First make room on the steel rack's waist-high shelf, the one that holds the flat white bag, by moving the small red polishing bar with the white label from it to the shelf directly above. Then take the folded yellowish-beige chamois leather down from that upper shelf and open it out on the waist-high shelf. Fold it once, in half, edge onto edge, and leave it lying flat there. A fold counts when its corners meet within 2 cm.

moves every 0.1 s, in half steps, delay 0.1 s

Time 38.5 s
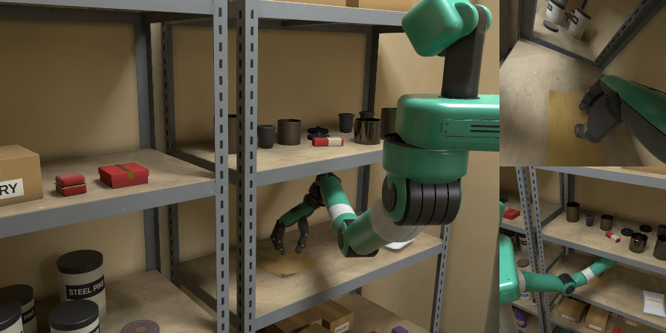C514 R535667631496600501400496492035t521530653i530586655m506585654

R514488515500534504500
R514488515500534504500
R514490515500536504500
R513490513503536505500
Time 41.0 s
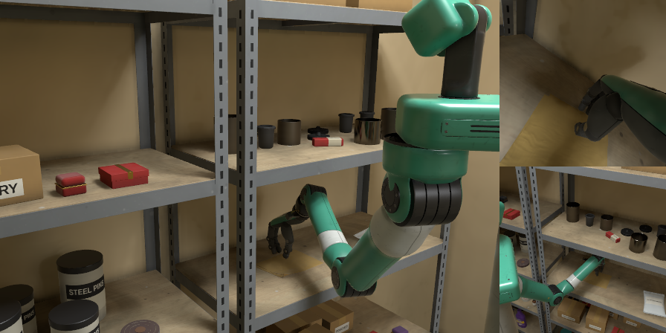C514 R527676639499600501437499577031t522532653i530583655m506584655

R500512500t500505499i500497499m500498499
Rt500503500i500497500m500497500
R500506500499500498500t500506499i500497499m500498499
Rt501514497i500492498m500496499
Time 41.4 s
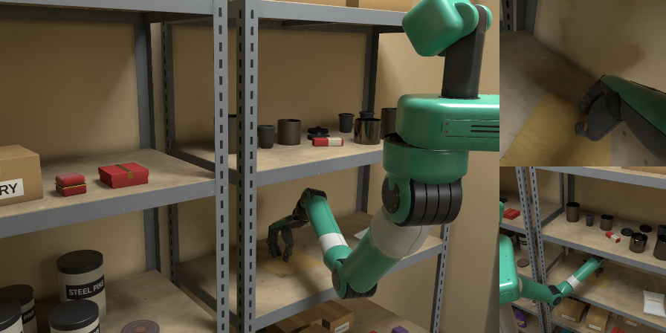C514 R527678639499600501437499577027t522535653i530581654m506582654

Rt502523493i499486496m500493498
R499504498498500501500t502523492i499485495m500492497
R499502498497500499500t502516494i500489497m500493498
Rt501511496i500491498m500495499
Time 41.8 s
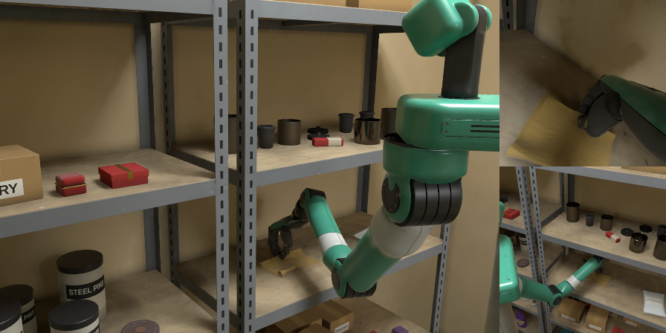C514 R527678639500600500437500577002t523551649i529571652m506576652

Rt501511496
Rt501513496i500490497m500497500
Rt501514495i500489496m500497500
R502498499t501515495i500488496m500497500
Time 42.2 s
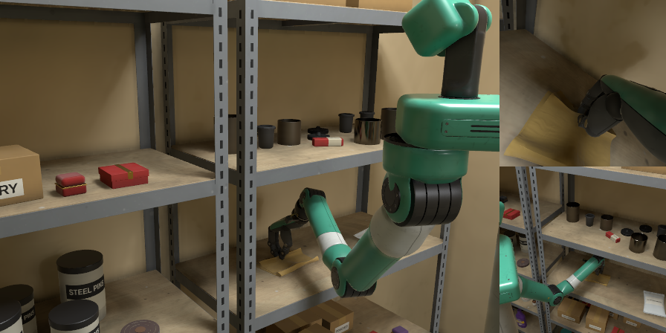C514 R527678639500600500437500577000t523552649i530571653m506570651

R504482495i499487496m500497500
R507464493t501515494i499486495
R507456493t501516494i499485495m500497499
R506460494
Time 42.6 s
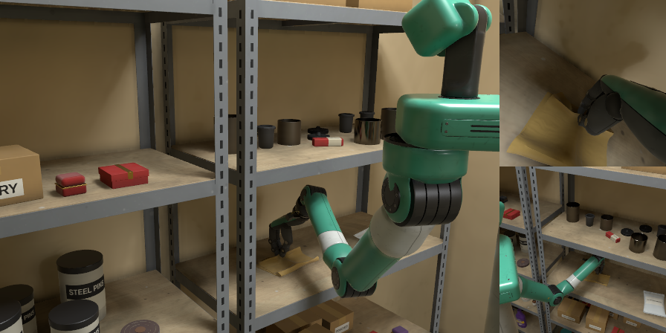C514 R528674638500600500437500577000t523553650i529571653m506567652

R504476495i500484494
Rt502518493m501497499
hold
hold
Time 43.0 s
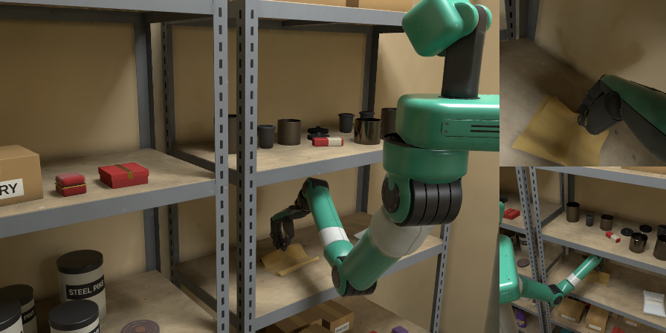C514 R529669637500600500437500577000t523553650i530571654m506567652

Ri499483494
hold
hold
Rt502519492m500496499
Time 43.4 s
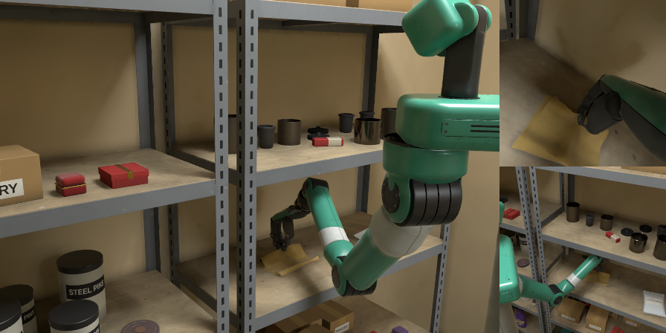C514 R529669637500600500437500577000t523553651i530571654m507567652

hold
Ri499483493
hold
hold
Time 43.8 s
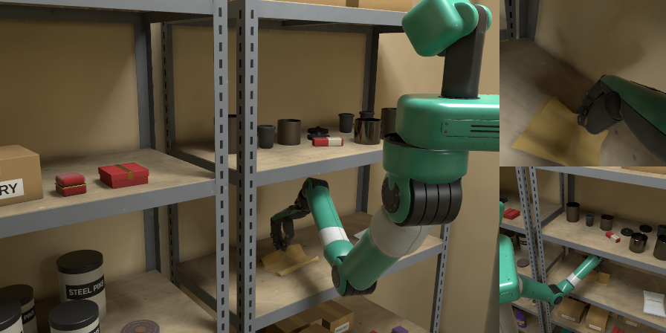C514 R529669637500600500437500577000t522552651i529571654m506566652

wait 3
R516488481
R532478461
R544472446
R551474438
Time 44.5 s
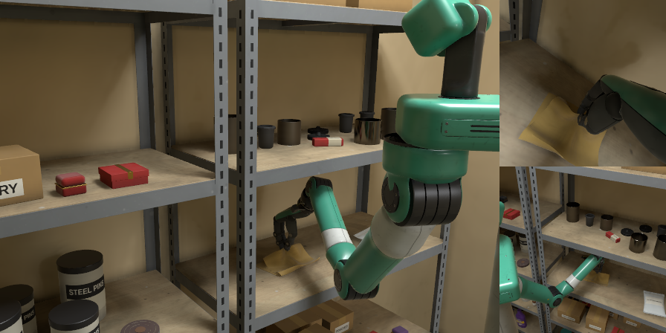C514 R532666633500600500437500578000t522552651i529571654m506566652

R557480432
R557492432
R553506434
R550518436
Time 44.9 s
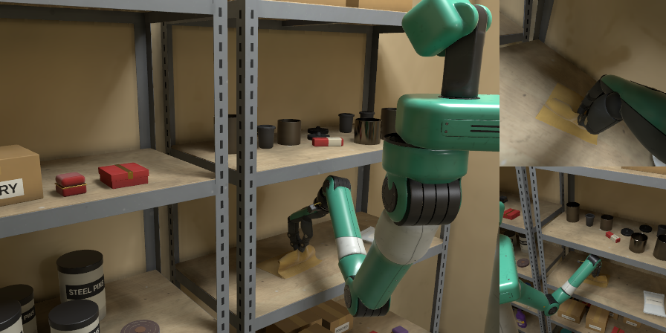C514 R546662617500600501437499578000t522552651i529571654m506566652

R550526441
R546530445
R539536452
R534542460
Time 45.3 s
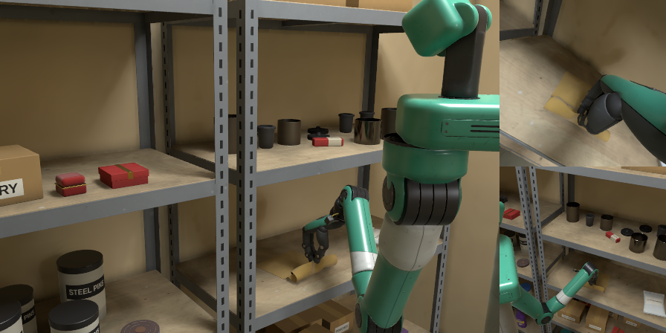C514 R556668605500600501437500577000t522552651i529571654m506566652

R528540466
R523534472
R513520483
hold
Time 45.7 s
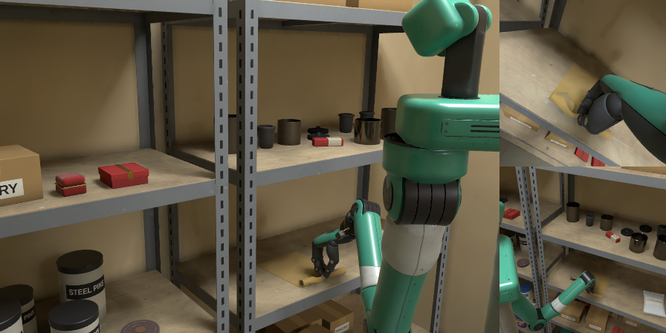C514 R562676598500600500437500577000t522552651i529571654m506566652

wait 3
Rt502519492
Rt501512495i500488495m500500499
Rt500498500i500499499m499506501
Rt499488502i500506500m499511502
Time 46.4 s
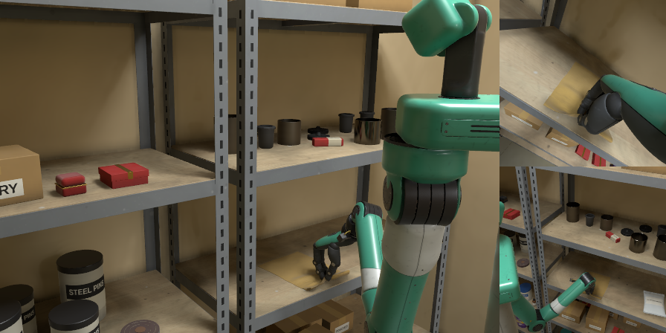C514 R562676597500600500437500577000t522552651i530571654m506567652

Rt499486502i500507500
Rt499487502
Rt500494501
Rt500499500
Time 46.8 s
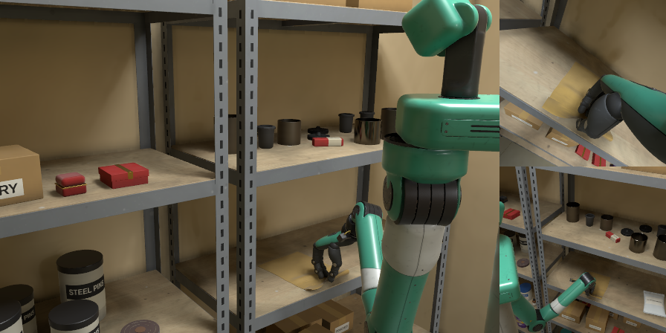C514 R562676597500600500437500577019t521539653i530577654m505577654

R500494500t500498500i500502500m500503500
R498472501t500493500i500507500m500508500
R497452507500502500500
R484454524503514501500
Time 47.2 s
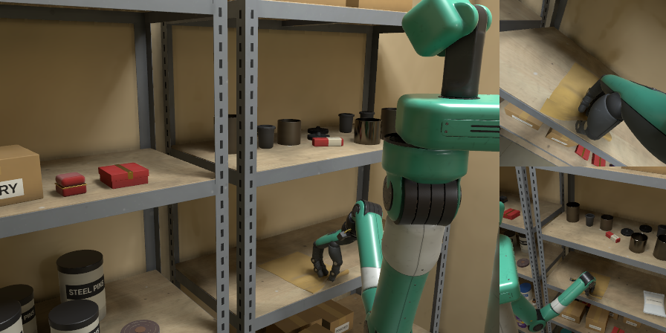C514 R562672598500600500437500578028t521534653i530582654m505582654

R471468541504526502500
R462482552506532501500
R458488557507534503500
R456490558507536503500
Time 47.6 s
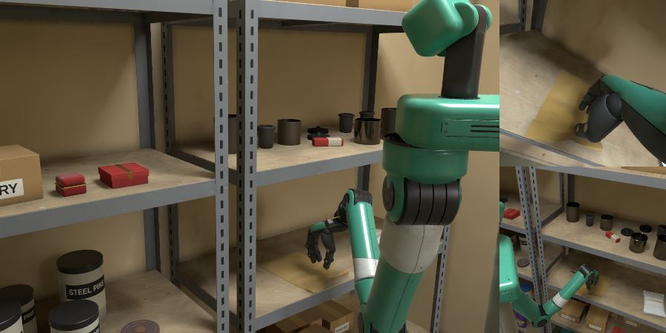C514 R555666607499600503454497589034t521531653i530585654m505585654

R457490560508536502500
R457492560508536502500
R459490556508536502500
R466492544507530500500
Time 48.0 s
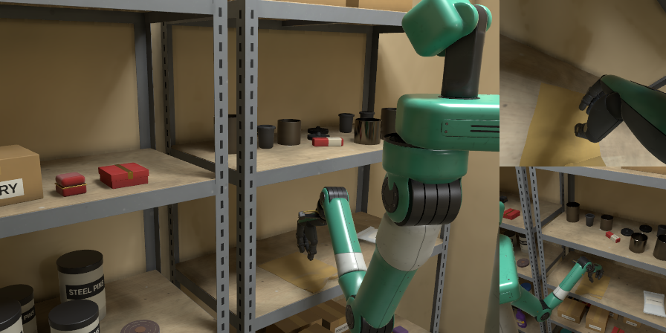C514 R547664619499600506476493597034t521531653i530585654m505585654

R474494535507520500500
R487498520506510501500
R496500505503504501500
hold
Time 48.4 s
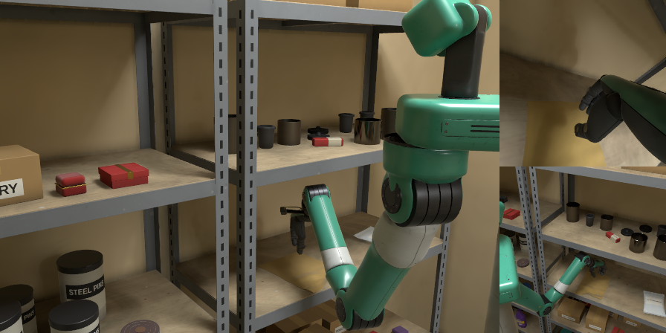C514 R541663627499599510492489599034t521531653i530585654m505585654

R500500500500500500500
hold
R494504506498508501500
R487510510496520500500
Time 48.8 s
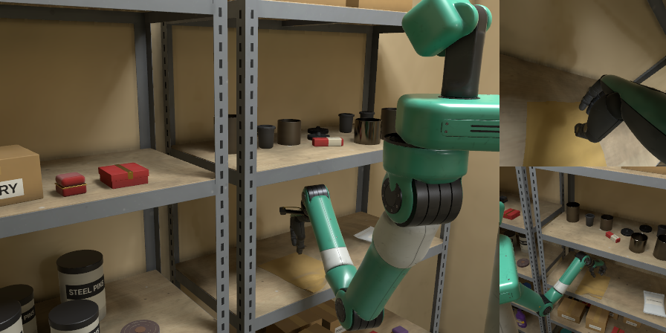C514 R541663627499599511493489599034t521531653i530585654m505585654

R482514516496528500500
R478514518494532501500
R477514519493534500500
R477516519493534500500
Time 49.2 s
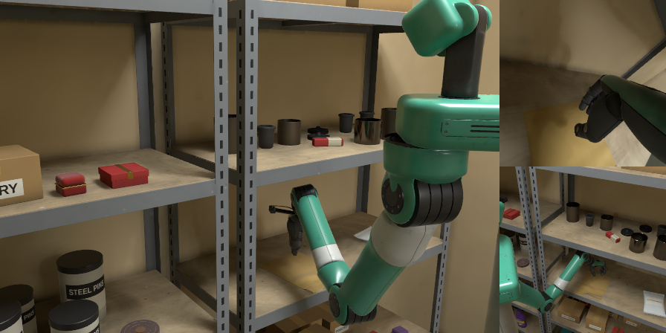C514 R537666630500600506516494599034t521531653i530585654m505585654

R478518518494532501500
R482520516496528500500
R487532510497516499500
R495542503
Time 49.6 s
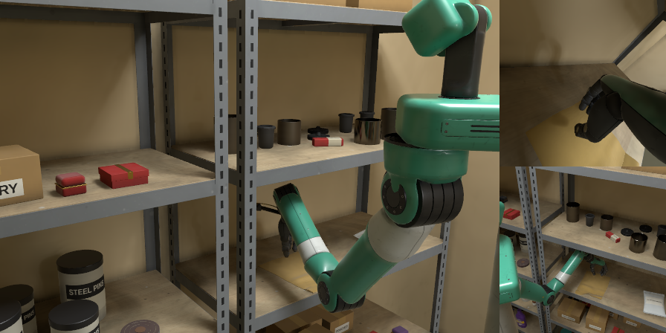C514 R532671634500600501537499593034t521531653i530585654m505585654

R500538500
R502528496500500500500
R519514477500502500500
R534506453
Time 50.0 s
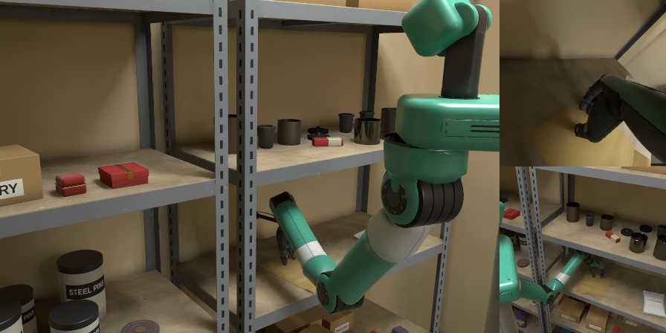C514 R532678634500600501538499592034t521531653i530585654m505585654

R549506432500504500500
R560506418i500501501
R564506413499504498500t499498501
R562506417499504498500
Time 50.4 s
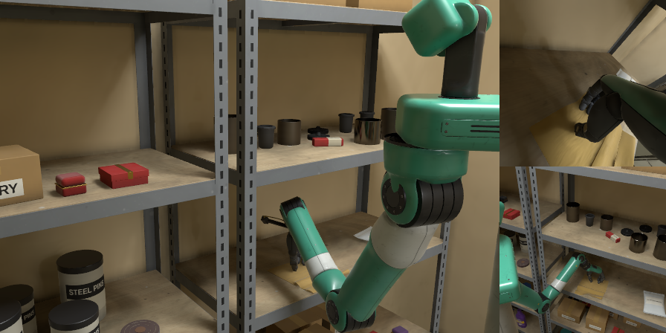C514 R544678619500600502541499591033t522532653i530585655m505585654

R551506431497504499500t499497501
R538506448
R520506471i501499500
Rt499497500
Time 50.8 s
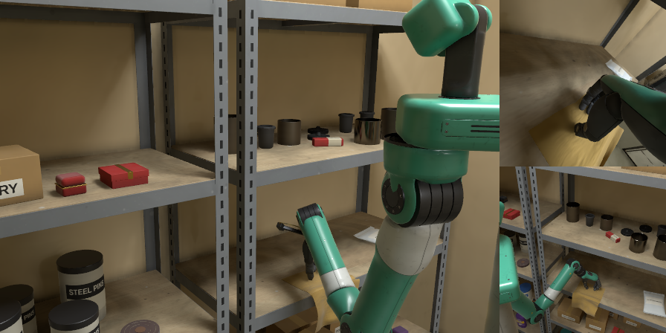C514 R553678606499600502543499590034t522532653i530586655m505585654

R503506498t499497500
R503506498499500498500
R501506497
hold
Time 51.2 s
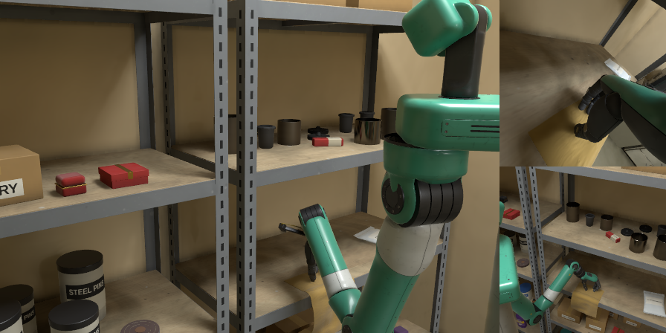C514 R554678605500600501543499590035t521530653i531585655m505585654

Ri499500499
hold
hold
hold
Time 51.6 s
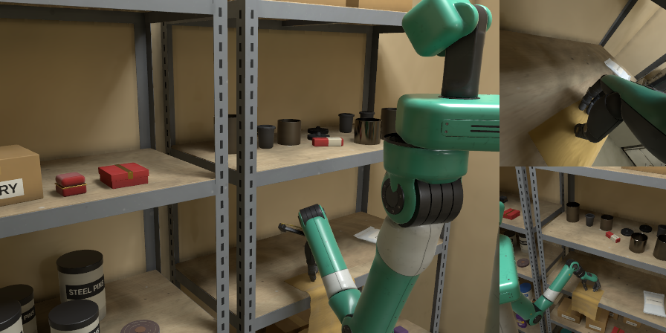C514 R554678605500600501543499590035t521530653i530585654m505585654

hold
hold
hold
Ri500500501
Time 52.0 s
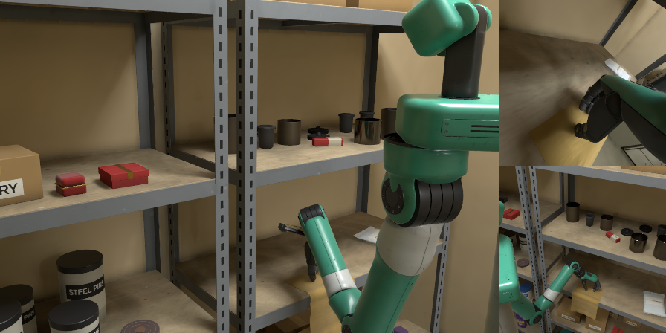C514 R554678605500600501543499590035t521531653i530585654m505585654

hold
Rt499499500
hold
Ri500501500
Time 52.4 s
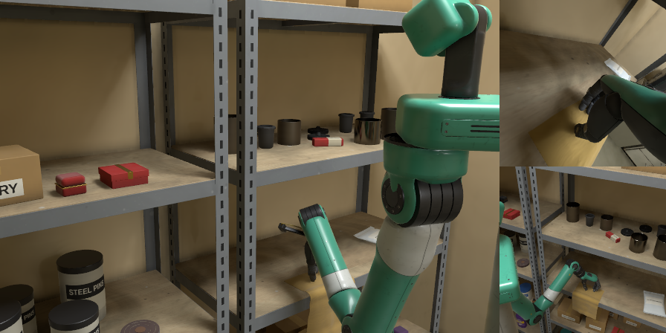C514 R554678605500600501543499590035t521530653i530584655m505585654

hold
hold
hold
hold
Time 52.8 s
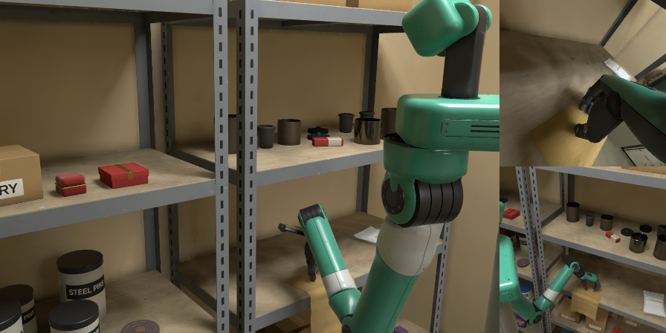C514 R554678605500600501543499590035t521530653i530585655m505585654

Rt500499501
Ri501501500
hold
hold
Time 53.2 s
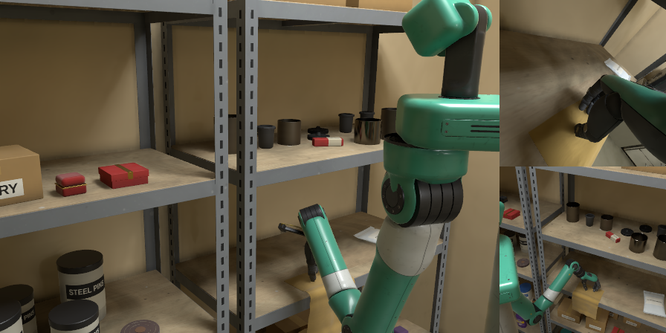C514 R554678605500600501543499590034t521531654i530585655m505585654

Ri500501500
hold
hold
Ri499500500
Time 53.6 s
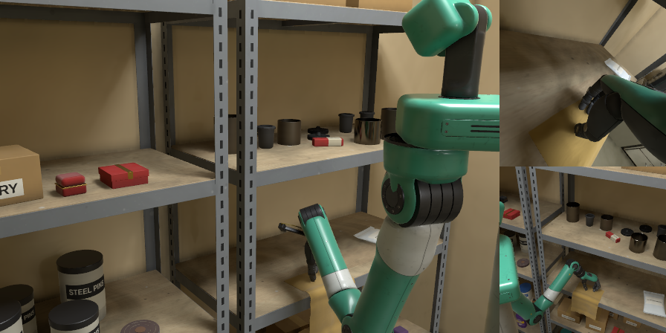C514 R554678605500600501543499590035t521531654i530586655m505585654

hold
hold
R499506503t500498499
R487506520
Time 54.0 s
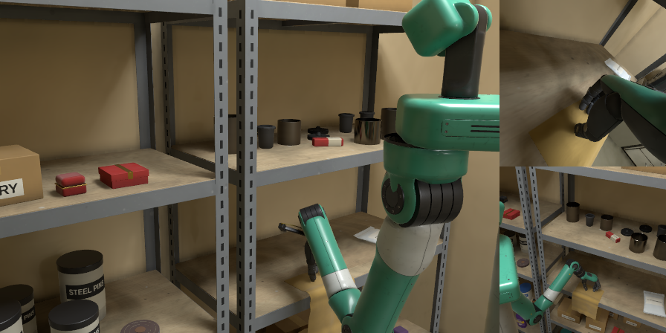C514 R554678605500600501543499590035t521531654i530586654m505585654

R472506539
R458506557t501500500
R450506567t501502500i501500500m500499500
R446506572t501506500i500498500m500498500
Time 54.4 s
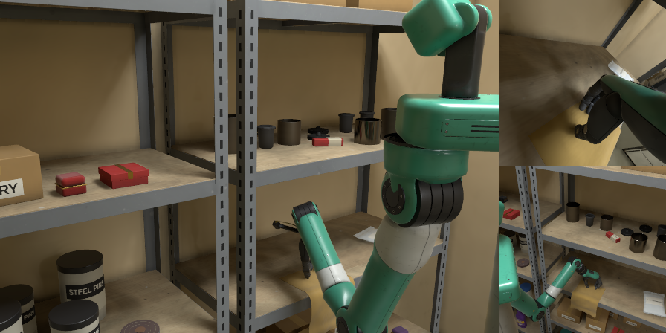C514 R547678615500600501543499590036t520529653i529584654m505585654

R446506572t502510498i500495499m501497499
R444506573
R446504572t501505499m500498499
R446504572t500499501i500502501m500499500
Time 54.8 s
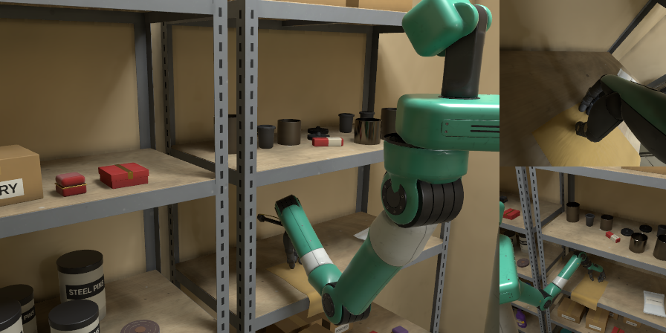C514 R535678631501600500543500590023t522538651i529578653m506582653

R448504568t500497502i500504502m500500501
R457504555
R469500541i501502501m500499501
R483480522
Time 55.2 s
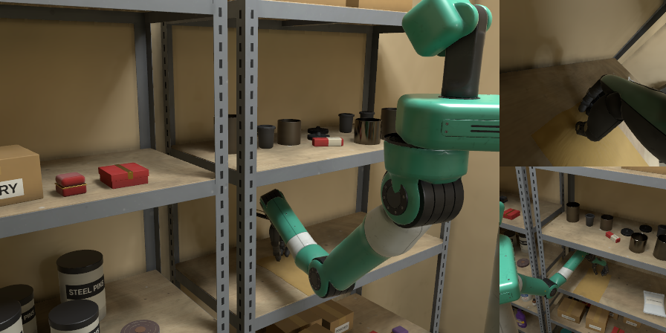C514 R525678644501600500543500590026t521535653i529580654m506582654

R495458508503498501500m500498500
R503454501503490501500t500497500i500503500m500503500
R509468499503480501500t500496500i500504500m500504500
R513480499503472501500m500504500
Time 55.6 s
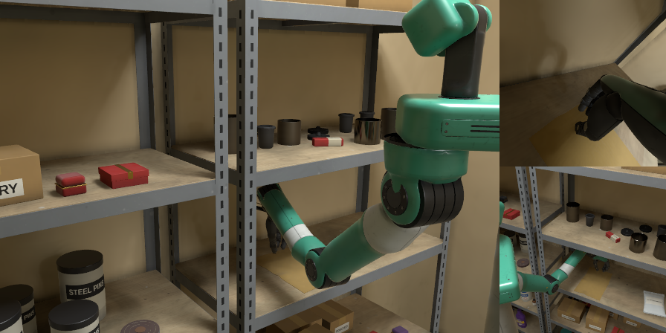C514 R524670646500600502538498592029t521534653i530582654m506582655

R514486500504466500500
R513490502506466501500
R514492500504466502500
R513490499504466502500
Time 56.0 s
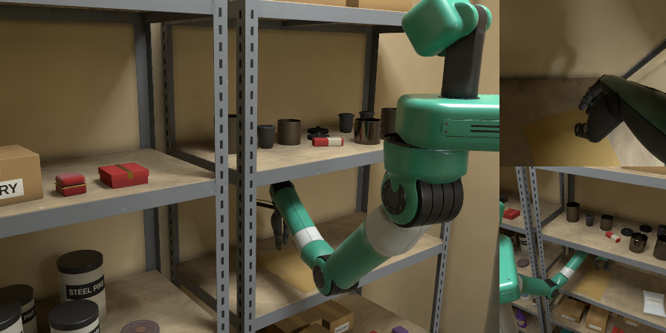C514 R527667646499600505514495599034t521531653i530585654m506585655

R513490499504466500500
R514492500504466500500
R514492500504466502500
R514492500504466502500
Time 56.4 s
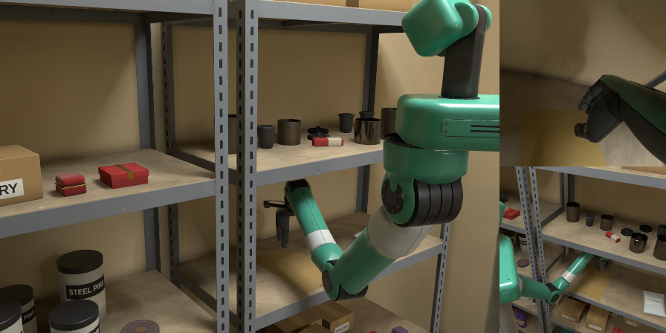C514 R530666646499600508491492599034t521531653i530585654m506585655

R514490500503466501500
R514492500503466501500
R514490500504466502500
R513492499504468502500
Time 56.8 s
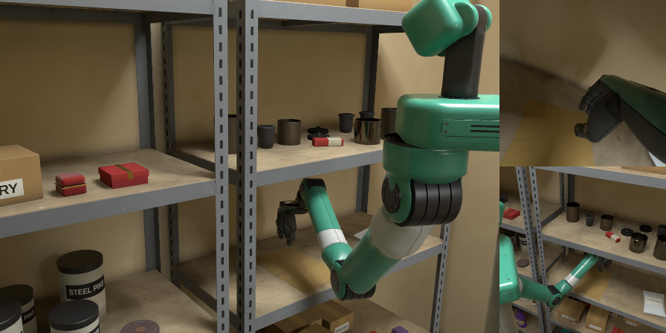C514 R533664646495599510462489592034t521531653i530585654m506585655

R514492500503470501500
R510494501503474501500
R507494500503482501500
R504496500501490502500
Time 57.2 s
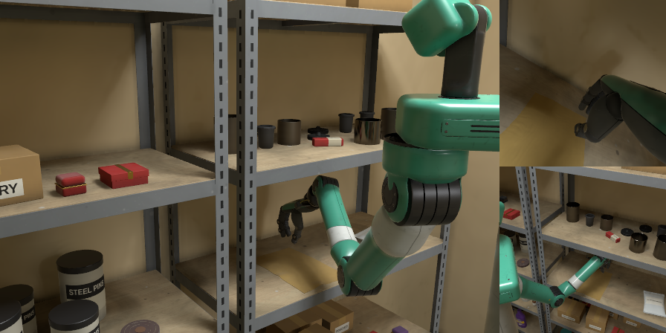C514 R536662646492599512443486581034t521531653i530585654m506585655

hold
hold
hold
R475514501495500496500t500502500m500499500
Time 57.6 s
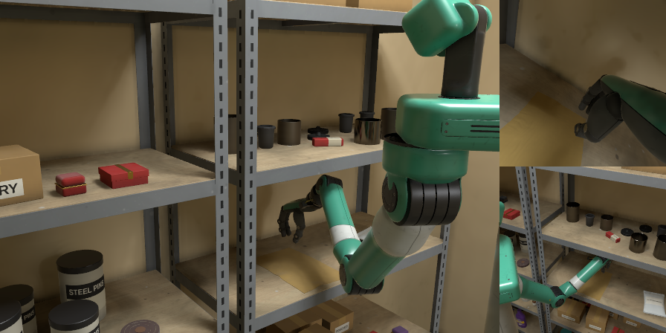C514 R536662646491599512441486580034t521531653i530585654m506585655

R450528503490502492500t500506499i500498499m500498499
R438538503486502490500t500502500i500501500m500499500
R443542503488502491500t500499500i500499500
R462546503494500494500i500500501
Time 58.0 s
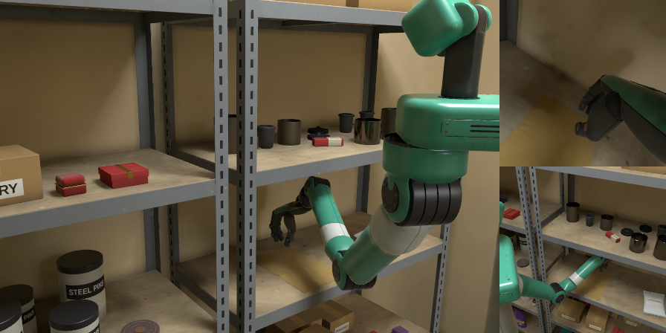C514 R526668647497600503441496581030t521534653i530584654m506584654

R486546500
R499536498500500500500
R500526500t500502500i500498500m500498500
R500512500m500499500
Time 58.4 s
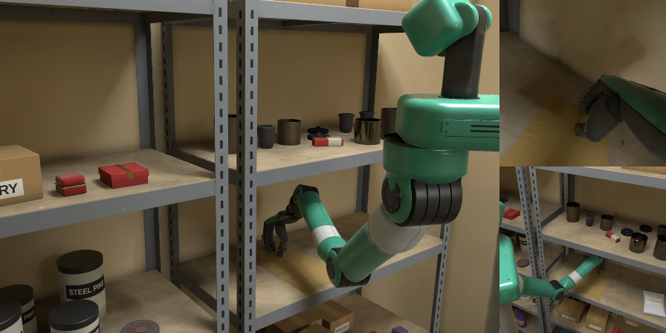C514 R523677647499600501441498581032t521532653i530584655m506584655

R502504499499500498500t501508499i500495499m500497499
Rt502517496i499489497m500494498
Rt503526492i499483495m500491497
R500504500m500492498
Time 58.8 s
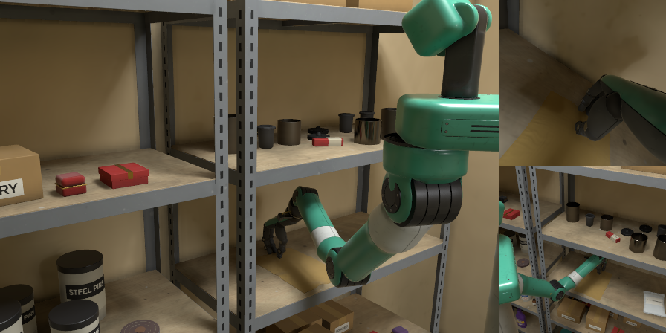C514 R523678647500600501441499581015t522543651i530576653m506579653

R500502500497500499500t501514495i500491497m500494498
Rt500508498i500494498m500496499
R500498500i500493498m500497500
Rt501508498i500492498m500497500
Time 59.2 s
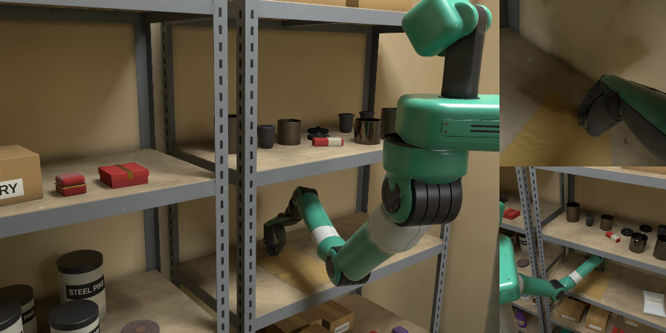C514 R523679647500600500441500581000t523555648i529569651m506572651

Rt501509497i500490497m500496500
Rt501510497i500489497
R501488497t501511496i500488497m500497500
R503470493t501512496i500488496m500497500
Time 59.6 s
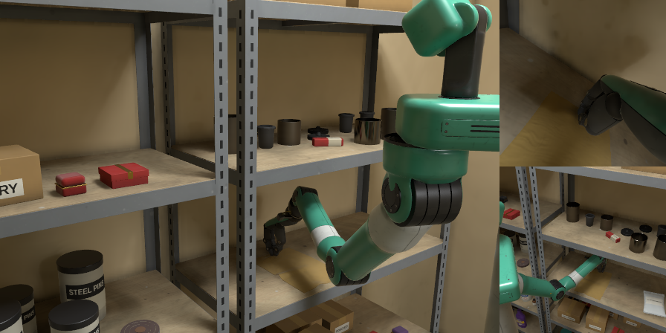C514 R523678647500600500441500581000t523556648i530569652m506568651

R506458491t501513495i499487495m500497499
R506458491i499487495m500497500
R506470494499500498500t499493504i500500502m500501503
R503486498t499494504
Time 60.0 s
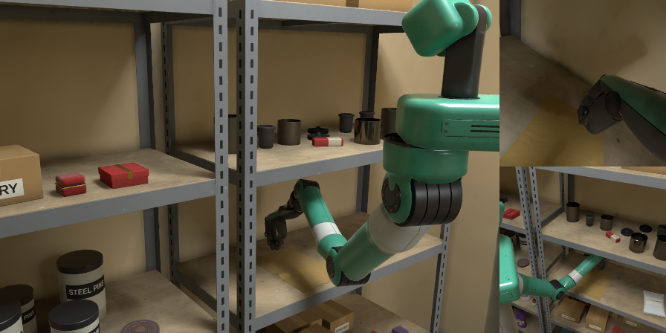C514 R524670645500600500441500581000t522556649i530569653m506565651

Rt499496503i500498501m500499502
Rt500499500i500497499m500500501
Rt501511496i499491496m500496498
Rt503521492i499485494m500493497
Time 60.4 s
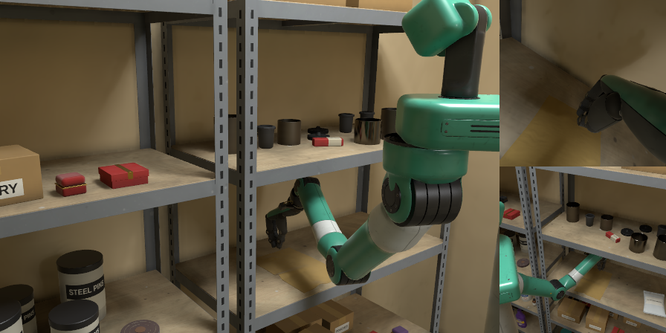C514 R524669645501600500441501581000t521550653i530567654m506565654

Rt503525490i499483493m500492496
Rt503519493i500486495m500495498
Rt502506496i500496497m500504499
Rt501486500i501510500m499516502
